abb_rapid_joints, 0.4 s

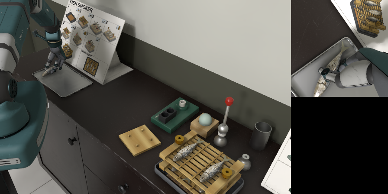R joints -84 66 64 50 36, 88 603 864, -40 -45 -80, 54 59 -60, 0, tips 55 43 117, 22 49 120, 5 40 64. Torso joints 708. Base. Camera 343 -625 1597, 12 79 -60, 99 -15 1
MoveAbsJ [-84.3,65.5,64.3,50.1,36.5], vmax, fine, tool0;
g_MoveTo 0.0;
Set_thumb [54.6,42.7,116.9];
Set_index [22.1,49.0,120.1];
Set_middle [5.4,39.9,64.0];
Set_torso [708.0];
Set_base [0.0,0.0,0.0];

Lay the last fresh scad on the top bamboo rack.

MoveAbsJ [-84.3,64.9,64.7,50.4,36.5], vmax, fine, tool0;
Set_thumb [43.9,54.5,115.4];
Set_index [21.6,46.8,119.5];
Set_middle [5.5,39.9,63.9];
